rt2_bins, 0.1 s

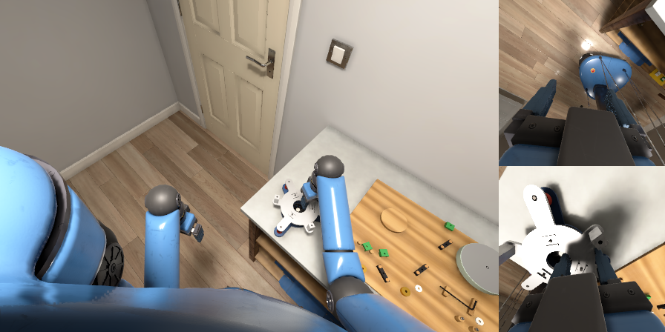R 509 -76 64, 1 0 -100, 56 -83 0, 48. L 264 287 110, 0 0 -100, 0 -100 0, 94. Base. Camera 98 22 836, 53 17 -83, 31 -95 0

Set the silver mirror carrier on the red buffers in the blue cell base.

0 128 128 123 128 128 128 152 128 128 128 128 128 128 0 128 128 128
